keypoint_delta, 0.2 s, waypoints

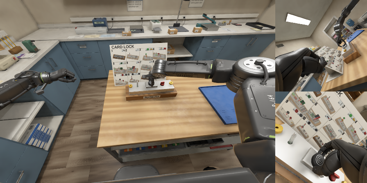R 93 443 480, 3 100 0, -9 0 100, 35, tips 13 14 104, 20 62 105, 5 63 105, -8 36 47, -18 35 43. L -365 378 435, 59 73 34, -67 68 -30, 0, tips 29 -54 85, 17 -35 54, 4 -34 54, -8 -32 49, -19 -32 46. Base. Head -5 48. Camera 549, 0 74 67, 100 0 0

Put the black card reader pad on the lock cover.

R499498499499499515502499486t502515497i499492498m500492498r500499500l500500500 L500500500t500499500i500500500m500500500r500500501l500501500 B500500500
